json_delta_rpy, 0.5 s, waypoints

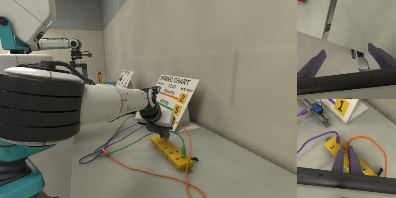R 416 -414 63, 66 15 -74, 22 -98 0, 12. L 428 258 218, 0 0 -100, 0 -100 0, 128. Base. Camera -101 -761 363, 75 62 -23, 63 -77 -2

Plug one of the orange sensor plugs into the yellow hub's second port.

{"right": {"position": {"x": 0.8, "y": -0.3, "z": -13.5}, "grip": 0.00}, "base": {"forward": -0.1, "left": 0.0, "turn_left": 0.0}}
